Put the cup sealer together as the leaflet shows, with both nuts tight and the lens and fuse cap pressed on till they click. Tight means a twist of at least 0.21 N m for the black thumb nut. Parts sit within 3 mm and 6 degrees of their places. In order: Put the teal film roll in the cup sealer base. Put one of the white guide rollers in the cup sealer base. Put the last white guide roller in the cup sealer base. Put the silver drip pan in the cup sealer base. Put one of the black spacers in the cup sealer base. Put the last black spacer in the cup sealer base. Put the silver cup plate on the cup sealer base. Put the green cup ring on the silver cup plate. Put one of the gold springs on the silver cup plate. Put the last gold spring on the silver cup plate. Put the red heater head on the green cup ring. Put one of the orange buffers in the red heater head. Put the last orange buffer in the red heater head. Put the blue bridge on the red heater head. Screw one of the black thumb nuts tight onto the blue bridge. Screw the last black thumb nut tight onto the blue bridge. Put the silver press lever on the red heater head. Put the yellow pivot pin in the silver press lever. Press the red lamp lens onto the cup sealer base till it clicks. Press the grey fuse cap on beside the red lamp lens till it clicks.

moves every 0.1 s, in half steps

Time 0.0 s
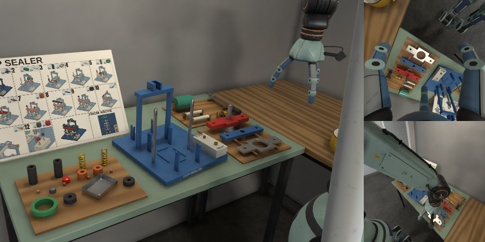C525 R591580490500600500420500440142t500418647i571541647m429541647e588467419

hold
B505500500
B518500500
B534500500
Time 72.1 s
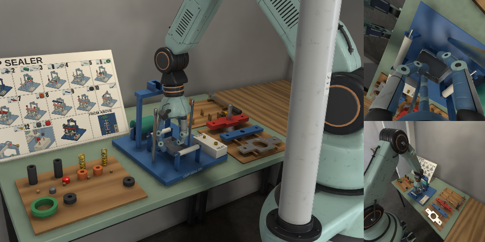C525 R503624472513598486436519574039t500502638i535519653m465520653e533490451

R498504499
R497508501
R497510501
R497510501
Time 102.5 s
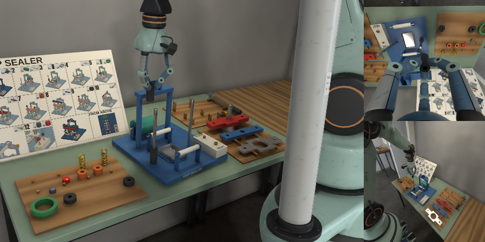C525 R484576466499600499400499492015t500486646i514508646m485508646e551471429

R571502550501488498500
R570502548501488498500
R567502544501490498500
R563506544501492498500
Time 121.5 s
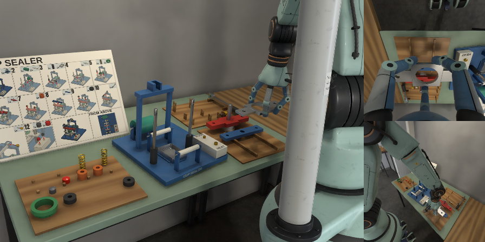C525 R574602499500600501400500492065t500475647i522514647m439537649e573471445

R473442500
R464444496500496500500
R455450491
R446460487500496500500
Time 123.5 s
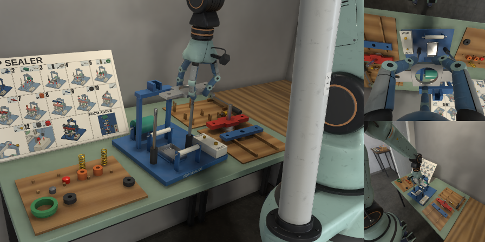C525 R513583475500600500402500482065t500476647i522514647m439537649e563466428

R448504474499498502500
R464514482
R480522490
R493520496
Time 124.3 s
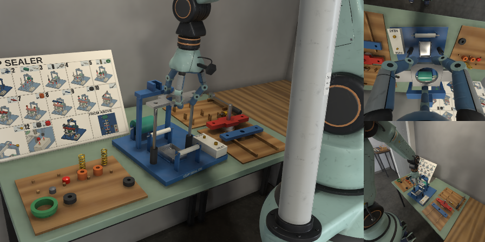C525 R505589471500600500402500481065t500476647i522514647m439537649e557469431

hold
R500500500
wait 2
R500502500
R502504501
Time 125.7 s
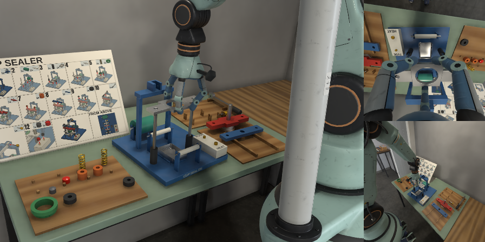C525 R506593471500600500402500481065t500476647i522514647m439537649e555470432

R502508501
R502508501
R500508500
R500508500
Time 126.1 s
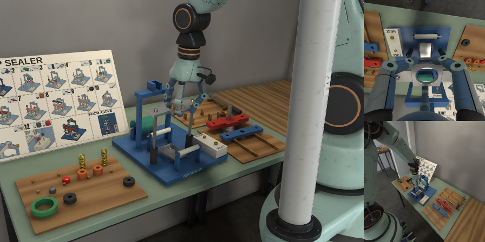C525 R506595471500600500402500481065t500476647i522514647m439538649e554471433

R502506501
R502504501
hold
hold
R500504500
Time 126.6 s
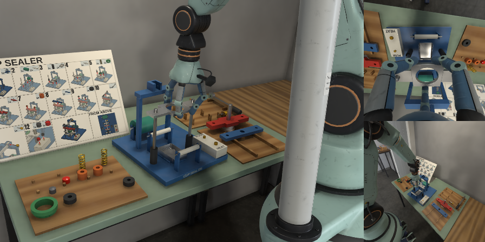C525 R506596471499600500402499481064t500476647i522514647m440538649e554471434

R498510499
R497518501
R497528501
R497534501
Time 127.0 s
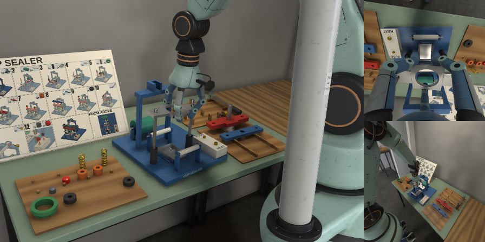C525 R505600471499600500402499481062t500477646i520513647m440537649e552472435

R499534502
R501534503t500492500i507501500
R500534500t500491500i507499499
R500534500t500492499i507498498
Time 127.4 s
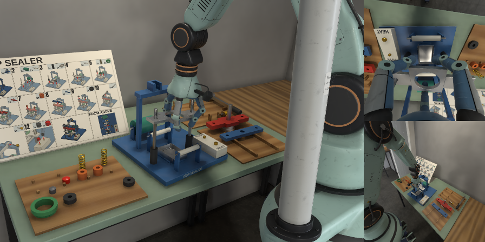C525 R505607472499600501402499481066t500470646i524512646m443534650e548475439

R502534496t500493500i504501500
R503536495t500500501i501502501
R505540494t500503501i499503501
R505540494m507496502
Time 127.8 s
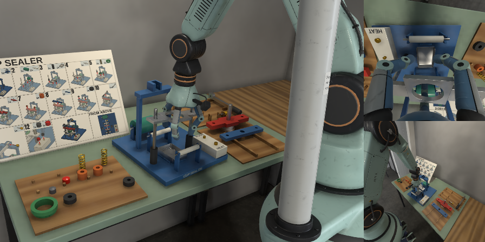C525 R504614473499600501402499481068t500470647i526514646m443534649e544478442

R506540492
R506536492t500501500
R510536489
R511534487
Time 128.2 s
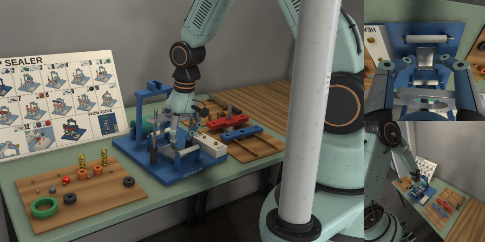C525 R504618473497600502402498481072t500471647i525515646m436537647e541481444

R512530486m508496503
R512530486i498499501
R512532486
Ri497499501m513493505
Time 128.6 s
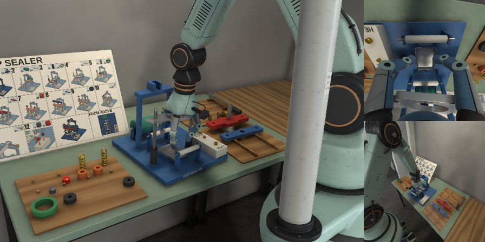C525 R504619473496600503402497481075t500471647i524514647m430540644e540481445

hold
Rm509495504
hold
R513526486
R511522487i502501499
R510520489i505502499
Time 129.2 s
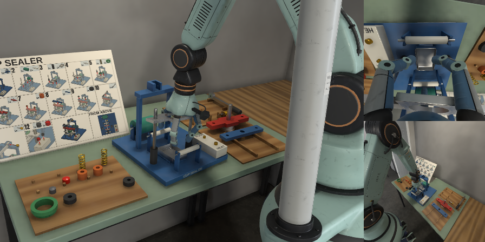C525 R504619473496600503402497481077t500471647i523513647m427542642e540481444

R508516493m507496504
R505510494i505502499
R502506496i500500499
R501502498i498499500
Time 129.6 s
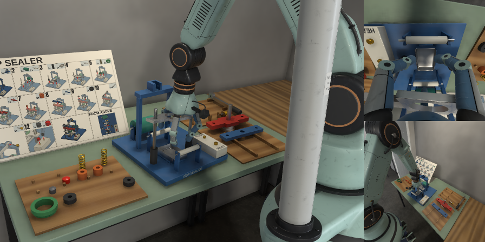C525 R504619473498600502402498481080t500471647i528515646m427542643e540482444

R500500500i497499501
R499498502i495498502
R499498502i495498501m505498502
R499498502i494499501m505498502
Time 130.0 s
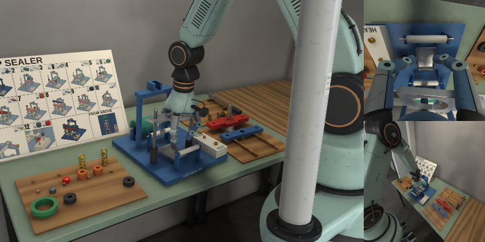C525 R504618473499600501402499481075t500471647i525513648m432539645e541481444

Ri494500499m505497502
Ri496501498m505497502
Ri499504498m505497502
hold
Rt500490500i507504501m498501501
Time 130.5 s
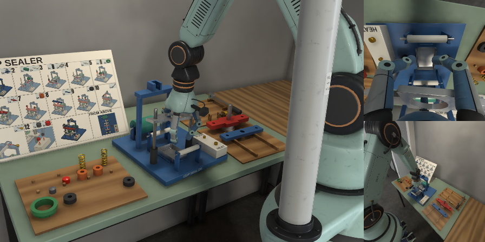C525 R504618473499600501402499480072t500471647i523514646m435537646e541481444

Rt500486501i511505502m499500501
Rt500486501i512505502m500500501
Rt500486500i511506501m500500501
Rt500487499i510508501
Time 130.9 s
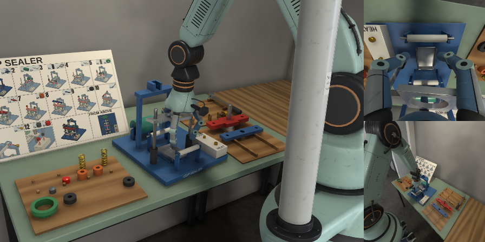C525 R504618474499600501402499480093t500456648i536519648m431539646e541481444

Rt500488499i509509501
Ri508510500m499500501
hold
hold
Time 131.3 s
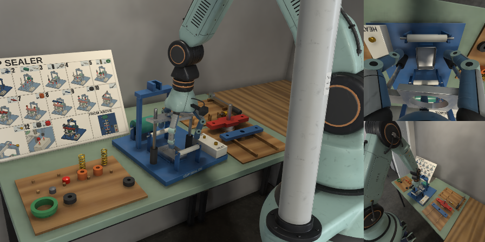C525 R504618474499600501402499480113t500444647i546528649m428541646e541481445

hold
hold
R499498497
R500492496
R500486496i501497498m500500499
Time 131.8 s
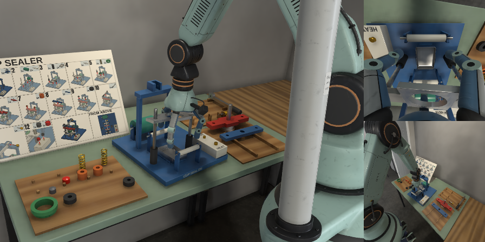C525 R503617473499600500402499481114t500444647i547530648m428541646e541481444

R499480497m498502498
R498470499m497503497
R496460498t500501500i501500500m499501500
R498448499i501501500
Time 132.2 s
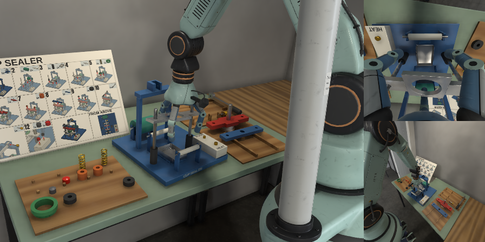C525 R503611473499600500402499481115t500444647i548527647m426543644e544478441

R500438500
R500432500
R501434503
R499434502
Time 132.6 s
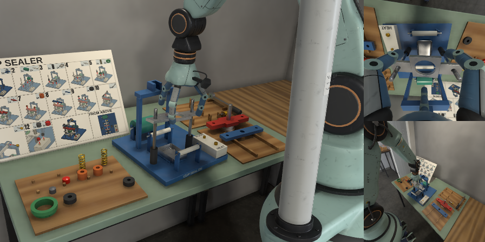C525 R503596473499600501402499481115t500445647i548528647m427542645e552472435

R498440499
R499462497
R501488498
hold
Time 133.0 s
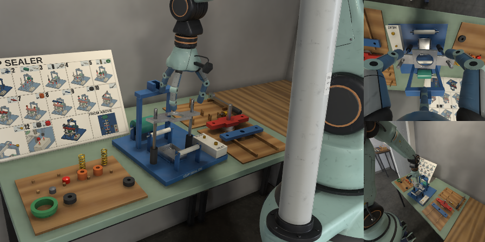C525 R503588472499600500402499481115t500445647i548528647m427542645e556469431

hold
R493500496t500503500i490494500m513493501
R484500492
R473498487t500503500i490494500m512494501
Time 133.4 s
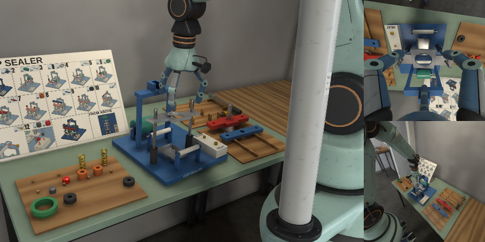C525 R502588472500600500402500481101t500447647i542524647m436537647e555470431

R465496485i490494500m510494500
R461496483t500501500i489494500m510494500
R460498482t500503500i489494500m510494500
R461498481t500505500i489494500m510494500
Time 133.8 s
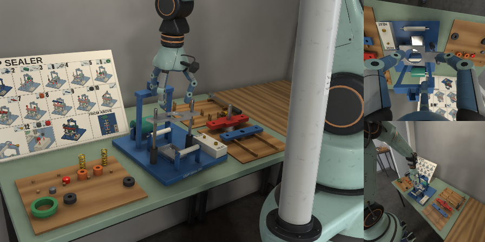C525 R494587468500600500402500481082t500449647i531517647m448530647e552471431

R462498481t500507500i489494500m510494500
R470508483t500511500i489494500m510494500
R477520489t500512500i493496500m510494500
R487526494t500512500i495497500m510494500
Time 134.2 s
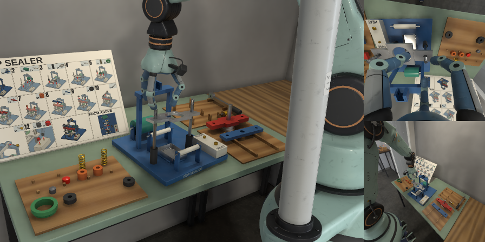C525 R487589465500600500402500481057t500460647i519511647m459523647e547473432

R498528499t500513500i496498500m510494500
R503524499t500513500m511494500
R500520500t500513500m511494500
R500516500m511494500
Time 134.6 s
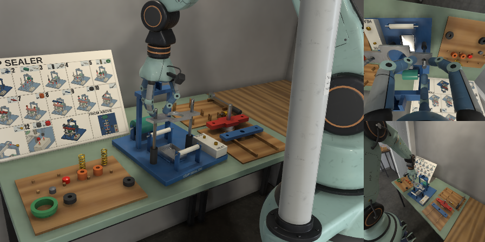C525 R486594464500600500402500481034t500476647i515509647m471517647e544474433

R500512500t500506500m511494500
Rt500502499i499499499
Rt500506498i494496497m505497498
Rt500502500i500500499m504497500
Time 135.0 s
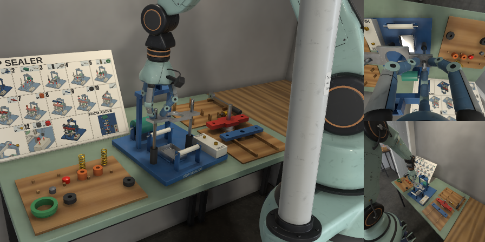C525 R486596464499600500402500481021t500482646i514508646m482511647e544475433

Rt500504499i495497498m506496498
Rt500508497i491495495m512493495
R500502500t500499500i503501501m501500500
Ri505503502
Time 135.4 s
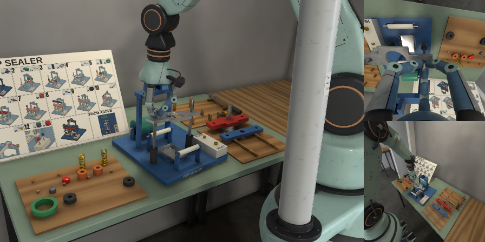C525 R486596464499600500402499481008t500488645i509505644m489506644e544475434

R500502500t500494502i507504503m495503503
R500504500t500497501
R500506500t500499501i501501501
R502506501
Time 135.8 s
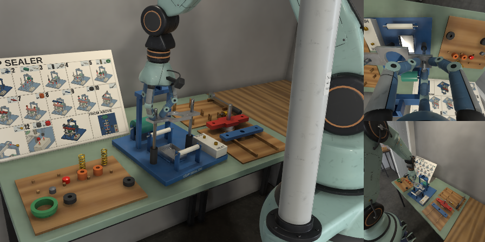C525 R486597464499600500402499481020t500482646i516509647m485509647e543475434

R503506499
R501508498
hold
R498506499
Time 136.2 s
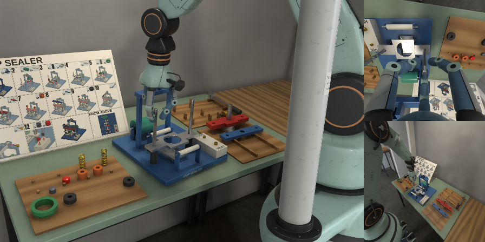C525 R486598464499600500402500481019t500482647i515509647m485509647e543476434

R500506500
R500504500
R500502500
R500502500
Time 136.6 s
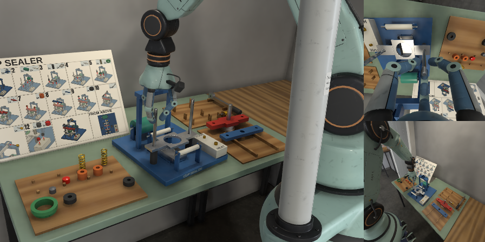C525 R486599464499600500402499481019t500482647i515509647m485509647e542476434

hold
hold
hold
R501480498t500489500i510506500m490506500
R499458497t500477500i520511500m480512500
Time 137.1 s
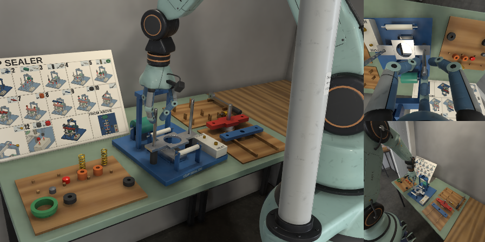C525 R486597464500600500402500481023t500480647i517510647m483510647e543475434

R496438494t500472500i525514500m475514500
R486428488
R460456467498504499500t500490499
R436492444498506499500
